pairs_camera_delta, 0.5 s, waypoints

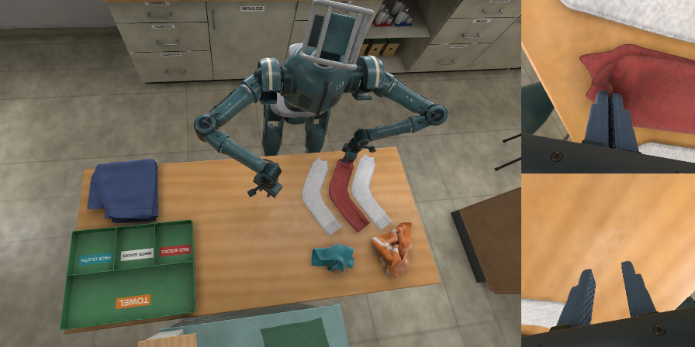R 20 78 1231, -8 39 92, -79 -59 18, 30. L 434 -71 1477, -11 44 89, -37 81 -45, 3. Base. Camera 1323, 8 -38 -92

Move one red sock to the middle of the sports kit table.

R: position x=+0 y=+0 z=+0 | L: position x=-13 y=+20 z=-63 rotation rx=+9.1 ry=+3.9 rz=-0.8 grip=-2 | base forward=+0 left=+0 turn_left=+0.0
